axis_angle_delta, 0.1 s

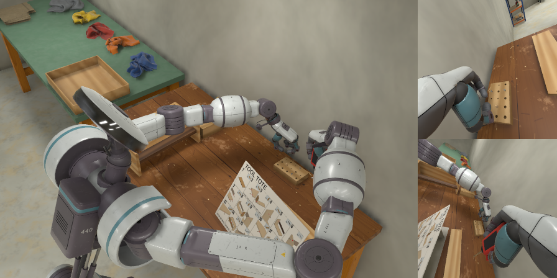R 747 -278 423, 3 2 -100, 57 82 3, 32, tips -1 31 149, 30 77 153, 8 89 155. L 964 23 117, 2 -2 -100, -47 88 -3, 5, tips 24 -40 133, 27 -77 135, 8 -54 93. Base. Camera -249 -894 1500, 47 58 -66, 77 -64 -1

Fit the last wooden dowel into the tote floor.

right position: 0.0 0.0 0.1; rotation: 0.15 -0.99 0.02 0.1; gripper: 1.7; thumb: 1.8 4.4 -1.4; index: 0.0 -2.1 -0.9; middle: -0.1 -2.1 -0.8
left position: 1.0 -1.2 -3.2; rotation: -0.91 -0.33 0.25 2.9; gripper: 0.5; thumb: 0.0 0.1 0.0; index: 0.0 0.0 0.0; middle: 0.0 0.0 0.0
base: 0.0 0.0 0.0
